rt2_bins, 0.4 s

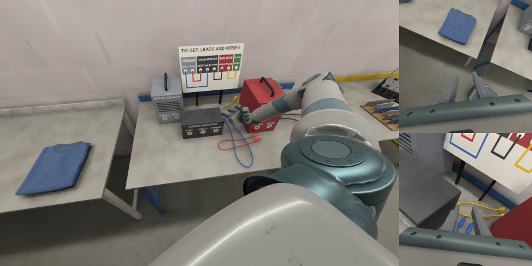R 625 -671 939, 85 -15 -51, -3 -97 23, 38. L 482 416 1221, 35 -16 -92, 2 -98 18, 42. Base. Head -37 50. Camera 116 -47 1648, 51 -39 -77, -60 -80 0

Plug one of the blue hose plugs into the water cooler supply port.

0 129 126 116 128 128 128 178 128 128 128 128 128 128 171 128 128 128 128 128
